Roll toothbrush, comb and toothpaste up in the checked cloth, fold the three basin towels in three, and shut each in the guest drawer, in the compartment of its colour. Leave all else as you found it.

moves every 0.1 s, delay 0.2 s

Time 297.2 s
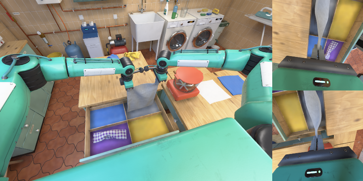C551 R538639376498600508474492596003e621562333 L488641362498600508527508404003e411559314

hold
hold
hold
hold
hold
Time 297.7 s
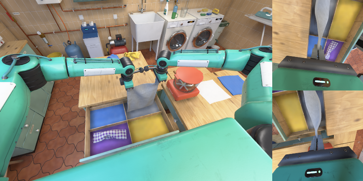C551 R538639376498600508474492596003e621562333 L488641362498600508526508404003e411559314

hold
hold
hold
hold
hold
hold
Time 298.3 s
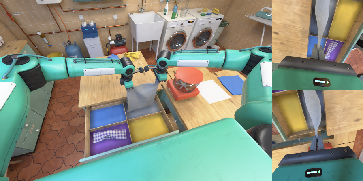C551 R538639376498600508474492596003e621562333 L488641362498600508526508404003e411559314

hold
R498503500502499501500 L499504498502499500500
R497509502503498501500e498500502 L498509498503498501500
R496515504505497501500e496504503 L497515499505497502500e504504501
R495519506507496502500e497506502 L497519500506496502500e505505501
R495521506507496502500e497511502 L497522500507497502500e505507500
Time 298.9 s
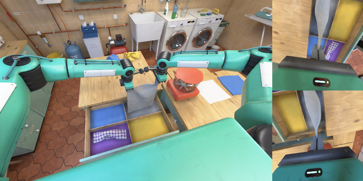C551 R537641376497599510472490596003e621562333 L488643362497599510528510404003e411560314

R494521506507496502500e496512502 L496522501507497502500
R494521508507498502500 L495521504507498502500
R494520510508499503500 L495520508508499502500
R495521511508500503500 L495520510508500502500
R495520511507500503500 L495520511507500503500
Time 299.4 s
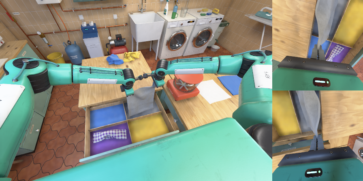C551 R535653381493597521467478592003e619567334 L486654363493598521533522408003e413563314

R495519511507500503500 L495520511507500503500
R495519510508500502500 L495520511508500502500
R495519510508500502500 L495520510508500502500
R495520510508500503500 L495520509507500503500e509513500
R496521507507500503500 L496520507507500503500e510513500
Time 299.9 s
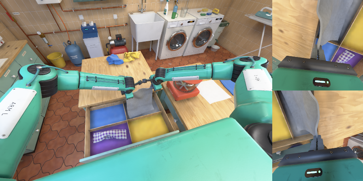C551 R532665387488593534469464588003e617574334 L484666370488593534531536412003e416570315

R498521504507500502500 L497522504507500502500e509515499
R499521501507500502500 L499522501507500502500e511516499
R499522499507500502500 L499522499507500502500
R499522498507500503500 L499522499507500502500
R499521498506500503500 L500521498506500502500
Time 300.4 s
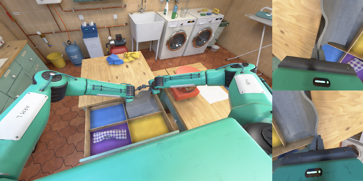C551 R531677391484588545470452583003e615583334 L483678373484588545529547417003e421577314

R499517498505500502500 L500517499505500502500
R499511499504500501500 L500511499504500501500e504516496
R499505499 L499505499e501512497
hold
L499499499501500500500
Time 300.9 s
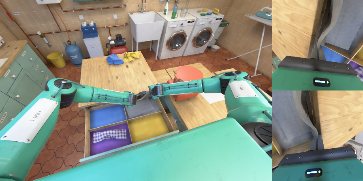C551 R531687391481582553472443578003e614591331 L483688373481583553528556422003e425587313

hold
hold
hold
hold
hold
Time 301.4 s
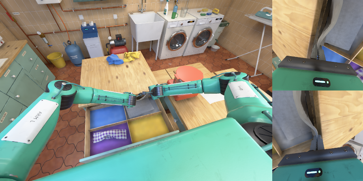C551 R531687391480582554472443577003e614592331 L483689373481582554528557423003e425588313

hold
R500503497501500500500e498501501 L500503496
R501507495502500500500e498504499 L501507493502499501500
R502512492503500501500e500510496 L502512491503499501500e503518494
R503516490504500501500 L502515489504500501500e501526491
R503517489504499501500 L502518488504500501500e503525491
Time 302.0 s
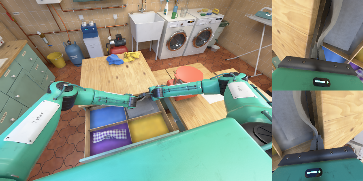C551 R531690389480581555473442577003e614592331 L483691372480581555528558424003e426589312

R503516489504499502500 L503517488504500501500
R504517489504500502500 L503517488503499502500
R504518488503500501500 L504517488503499502500e507522490
R503517487 L505518487e503527486
R503516487502500500500 L503517487502500500500
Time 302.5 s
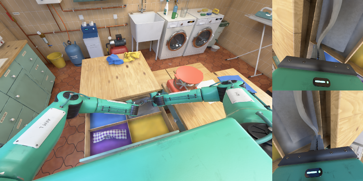C551 R533700384478577560474436572003e615600326 L485701366478577559527563427003e427600308

R504516487 L503517486502500500500
R504517487502500501500 L505517486502500500500
R504516487 L506516487e507519489
R504516486 L505516487501500501500e504522485
R503513489501500500500 L502513489502500501500
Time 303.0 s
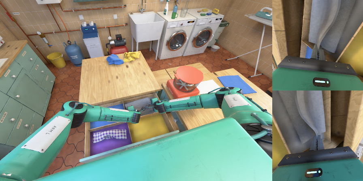C551 R535709378477575562474434571003e615607321 L487711360477576561527565429003e430611303

R501509492502500500500 L501509492
hold
R501500498 L500501498
R501499499 L499499499
hold
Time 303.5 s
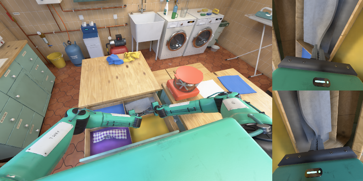C551 R536715374477574563474433570003e615612318 L489716356477574562526567430003e432618298

L499498499
R500497497 L500497497
R501495495 L501495495
R501493494 L501494494
R501493494 L501493494
R502493495 L501494495
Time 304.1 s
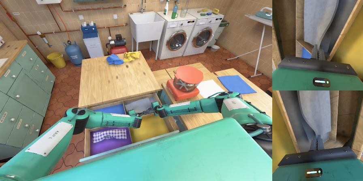C551 R537714373477574563474433570003e616611318 L489715355477575562526567430003e431618298

R501494495 L501495495
hold
R500498498 L500498498
hold
hold
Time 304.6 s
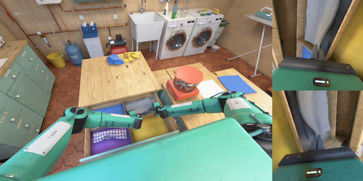C551 R538712371477574563474433570003e618610317 L490713353477575562526567430003e430617299

R499499499
hold
R499499499500500500515 L499499499500500500514
R499499499500500500513 L499499499500500500513
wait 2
L500499499
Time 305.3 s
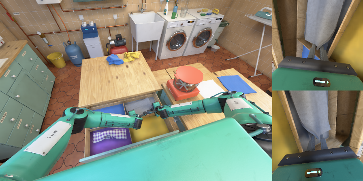C551 R538712371477574563474433570016e618610317 L490713353477575562526566430016e430617299

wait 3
R501495497 L500495497
R502491495499500500500 L501491495499500499500
R502487493498500499500 L502487493
R502483492498500499500 L502483492498500499500
R502478491497500499500 L502478491497500499500e492487508
